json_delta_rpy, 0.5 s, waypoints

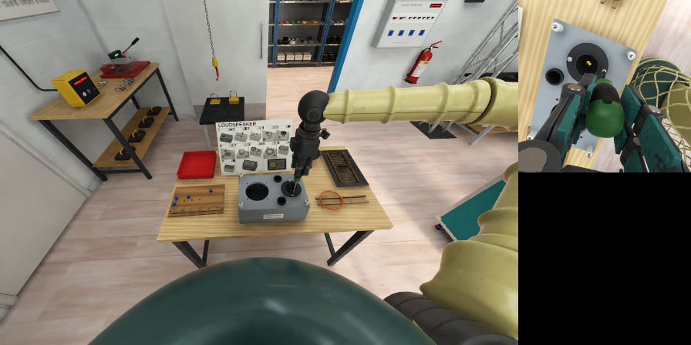R 552 -195 316, -1 -1 -100, -100 -3 1, 31. Base. Head -5 48. Camera 128 -7 776, 67 -6 -74, -9 -100 0

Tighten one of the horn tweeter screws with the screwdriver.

{"arm": {"position": {"x": 1.9, "y": -0.4, "z": 3.8}, "rotation": {"roll": 0.3, "pitch": -0.2, "yaw": 23.8}, "grip": 0.00}, "head": {"pan": 0.1, "tilt": 0.0}}
